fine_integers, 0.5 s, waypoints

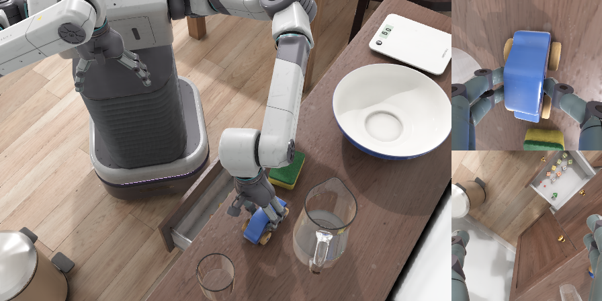R 489 35 939, 0 0 -100, 0 100 0, 126, tips 0 -75 146, 12 74 147, -12 74 147. L 778 319 743, 18 18 -97, -71 -66 -25, 34, tips 0 26 145, 12 -26 146, -12 -25 147. Camera 1223 200 1734, -54 5 -84, 16 99 -4
48922,3483,93925,5,-31399,33,12610,0,-7491,14558,1151,7365,14673,-1151,7365,14673,77797,31886,74270,-26600,11574,-1467,3419,0,2577,14505,1152,-2566,14638,-1152,-2537,14655

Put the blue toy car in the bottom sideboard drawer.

48930,3513,93935,-10,-31408,17,12610,0,-7487,14560,1151,7360,14675,-1151,7361,14675,77397,31603,76910,-26751,11594,-1379,1919,0,955,14004,1151,-1368,14339,-1151,-1234,14311
